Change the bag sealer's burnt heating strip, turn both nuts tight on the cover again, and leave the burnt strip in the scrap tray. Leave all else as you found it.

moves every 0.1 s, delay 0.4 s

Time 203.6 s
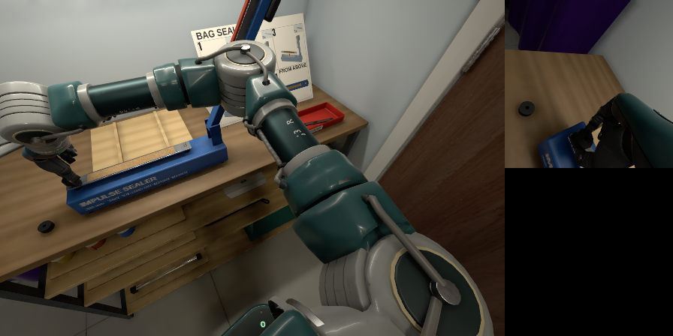C550 R399596321500600501403500526012t515528624i515567626m507543574r490540566l479539559e503546335

R500499497500556500500t504513497m500500497r500500497l501501498
R500499497500558500500m500500497r500500497l500500498
R499499497501559500500t505513496m500500497l500500498e455500470
R499499497501559500500i502486496m500500497r500501497l500500498
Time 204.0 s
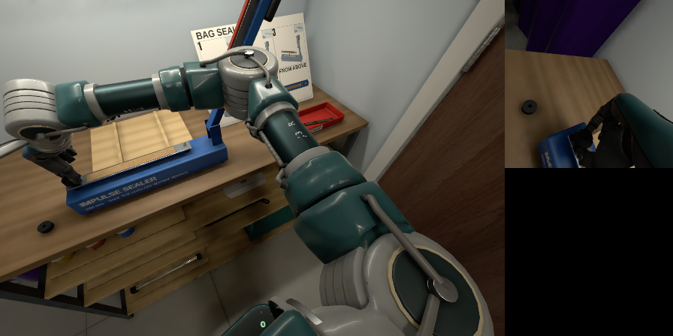C550 R399596321500600500416500554009t513530623i515565625m507544571r490540562l479540557e498545332

R499499497501558500500t505512497i502488497r500500498
R499499498501542500500t502506499i501494499r500500499
Rt500500501i500499500m500500502r500500502l500500501
R500499500501489500500t500499500i500500499m500500502
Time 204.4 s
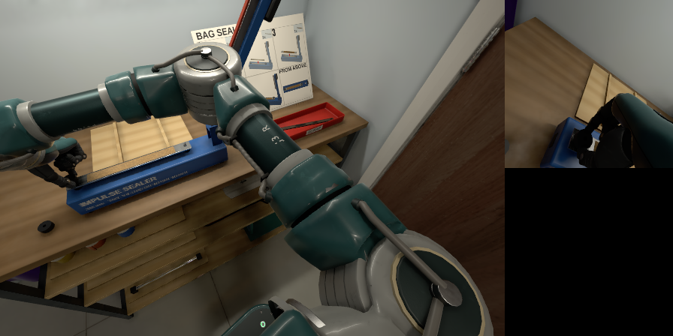C550 R399596320500600499493501600009t513530624i515565625m507544566r490540559l479540554e481544321

R500499500501464500500t501498500i500501500r500500501
R501499500500449500500t501498500i500501500
R501500500500445500500t500497500i500502500e540501532
R501500500500445500500t501495500i500504500m500500502r500500502l500500502
